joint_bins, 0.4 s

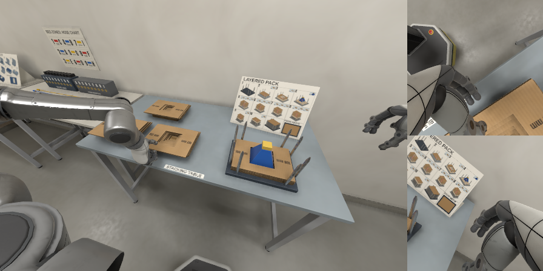R joints 55 102 -49 128 71 -59 58, 581 -433 264, 8 1 -100, 99 -8 8, 56, tips 13 15 134, 26 87 135, 7 87 135, -11 43 71. L joints 76 94 -85 132 -104 61 57, 478 336 109, 82 -4 -57, 57 -3 82, 38, tips 14 -23 134, 25 -78 135, 7 -78 135, -11 -44 71. Torso joints 697. Base. Head 14 41. Camera 135 20 553, 73 19 -66, 25 -97 0

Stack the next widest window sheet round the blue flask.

128 128 128 128 128 128 128 138 128 128 128 128 128 128 128 128 128 128 128 128 116 108 125 111 113 121 133 67 129 124 128 128 134 128 128 132 128 128 128 128 128 128 128 128 128 128
